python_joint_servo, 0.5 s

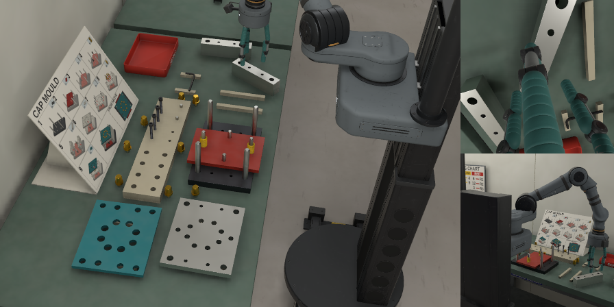R joints -1 58 52 101 -7 31 87, 428 -317 94, 0 0 -100, -47 88 0, 68. Torso joints 876. Base. Camera 280 1395 1304, 8 -71 -70, -99 -15 4
arm.servo_j([-0.026, 1.019, 0.910, 1.766, -0.126, 0.540, 1.513])
arm.gripper.move(0.068)
torso.move(0.876)
base.move(0.000, 0.000, 0.000)

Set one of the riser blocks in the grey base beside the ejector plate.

arm.servo_j([-0.051, 1.096, 0.881, 1.864, -0.103, 0.461, 1.480])
